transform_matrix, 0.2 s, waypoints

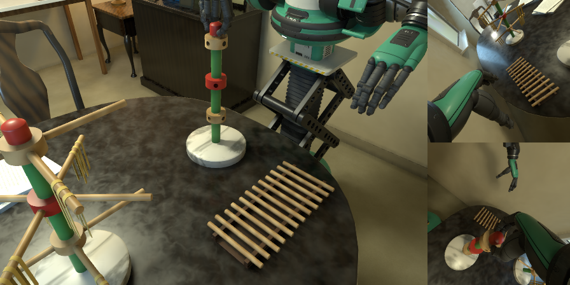R 527 73 383, 1 0 -100, -18 98 0, 30, tips 15 24 124, 24 69 125, 6 68 125, -10 40 66, -21 39 59. L 411 444 312, 0 0 -100, -100 0 0, 96, tips 15 12 123, 21 -106 124, 4 -106 125, -13 -107 122, -28 -104 102. Base. Camera 1019 674 627, -50 -61 -61, -78 63 0
right matrix: -0.984 -0.176 0.006 0.527 -0.176 0.984 0.000 0.073 -0.006 -0.001 -1.000 0.383; gripper: 0.030; thumb: 0.015 0.024 0.124; index: 0.024 0.069 0.125; middle: 0.006 0.068 0.125; ring: -0.010 0.040 0.066; little: -0.021 0.039 0.059
left matrix: 0.001 -1.000 0.000 0.411 -1.000 -0.001 0.000 0.444 0.000 0.000 -1.000 0.312; gripper: 0.096; thumb: 0.015 0.012 0.123; index: 0.021 -0.106 0.124; middle: 0.004 -0.106 0.125; ring: -0.013 -0.107 0.122; little: -0.028 -0.104 0.102
base: 0.000 0.000 0.000

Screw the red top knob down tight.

right matrix: -0.956 -0.294 0.003 0.526 -0.294 0.956 0.002 0.073 -0.003 0.001 -1.000 0.385; gripper: 0.023; thumb: 0.015 0.027 0.124; index: 0.024 0.066 0.125; middle: 0.006 0.064 0.125
left matrix: 0.001 -1.000 0.000 0.411 -1.000 -0.001 -0.001 0.444 0.001 0.000 -1.000 0.313
